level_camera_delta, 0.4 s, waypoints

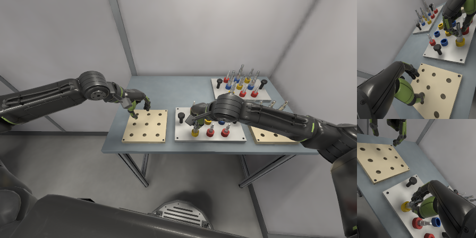R 78 452 339, 0 100 0, -39 0 92, 8, tips 14 35 124, 24 57 125, 6 59 125, -10 43 56, -22 42 51. L -163 424 386, 1 100 0, -59 1 -81, 46, tips 15 -16 124, 23 -78 126, 7 -77 125, -10 -41 66, -21 -39 59. Base. Camera 551, 0 77 63, 100 0 0

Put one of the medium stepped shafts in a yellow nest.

R500508499500500500492t502514495i498491496m500495498r500500500l500500500 L500500500500500500501t500501500i500499500m500499500r500500500l500500500 B500500500
